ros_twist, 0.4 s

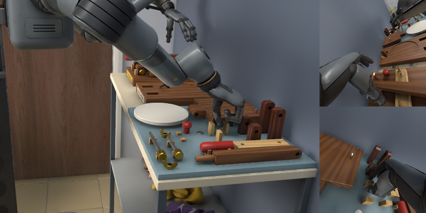R 506 -372 852, 10 10 -99, 88 -47 4, 6, tips 16 31 124, 25 62 125, 6 43 74, -13 40 66. L 651 234 980, 9 -19 -98, -39 90 -21, 96, tips 17 13 122, 29 -106 123, 6 -107 125, -18 -107 121. Base. Camera -91 -1167 1246, 41 85 -34, 91 -41 6

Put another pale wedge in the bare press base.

right_twist: {linear: {x: 0.001, y: 0.000, z: 0.001}, angular: {x: 0.16, y: -0.05, z: 0.00}}
right_gripper: {position: 0.006}
right_thumb: {thumb_x: 0.000, thumb_y: 0.000, thumb_z: 0.000}
right_index: {index_x: 0.000, index_y: 0.000, index_z: 0.000}
right_middle: {middle_x: 0.000, middle_y: 0.000, middle_z: 0.000}
right_ring: {ring_x: 0.000, ring_y: 0.000, ring_z: 0.000}
left_twist: {linear: {x: 0.000, y: 0.000, z: 0.000}, angular: {x: 0.00, y: 0.00, z: 0.00}}
left_gripper: {position: 0.096}
left_thumb: {thumb_x: 0.000, thumb_y: 0.000, thumb_z: 0.000}
left_index: {index_x: 0.000, index_y: 0.000, index_z: 0.000}
left_middle: {middle_x: 0.000, middle_y: 0.000, middle_z: 0.000}
left_ring: {ring_x: 0.000, ring_y: 0.000, ring_z: 0.000}
cmd_vel: {linear: {x: 0.000, y: 0.000}, angular: {z: 0.000}}
